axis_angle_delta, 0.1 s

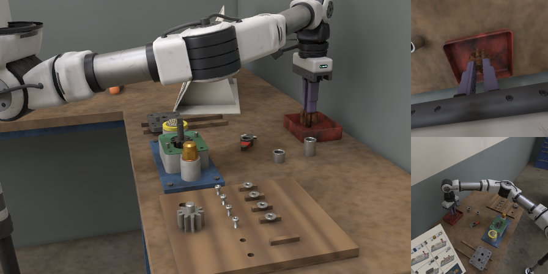R 869 89 70, 0 0 -100, 0 100 0, 13. Base. Camera 400 -822 383, 21 91 -36, 97 -24 -3

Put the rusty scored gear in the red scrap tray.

position: 0.0 0.0 -0.3; rotation: 0.55 -0.02 -0.83 0.1; gripper: 0.0
base: 0.0 0.0 0.0
